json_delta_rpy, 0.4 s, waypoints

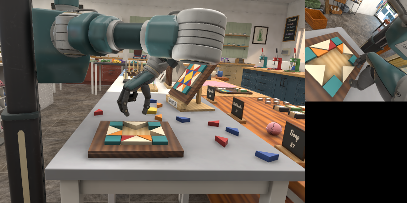R 247 -147 66, 1 -1 -100, -100 6 -1, 46, tips 15 16 124, 24 77 126, 6 77 126, -10 41 66, -21 40 59. Base. Camera -3 -810 261, 42 88 -22, 91 -42 5

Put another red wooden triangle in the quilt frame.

{"arm": {"position": {"x": -50.3, "y": 136.7, "z": 0.1}, "rotation": {"roll": 0.6, "pitch": 0.0, "yaw": 20.3}, "thumb": {"thumb_x": -0.1, "thumb_y": -0.1, "thumb_z": 0.0}, "middle": {"middle_x": 0.0, "middle_y": 0.1, "middle_z": -0.7}, "ring": {"ring_x": 0.0, "ring_y": -0.3, "ring_z": 0.2}, "little": {"little_x": -0.1, "little_y": -1.0, "little_z": 0.9}}, "base": {"forward": -0.1, "left": 0.0, "turn_left": 0.0}}
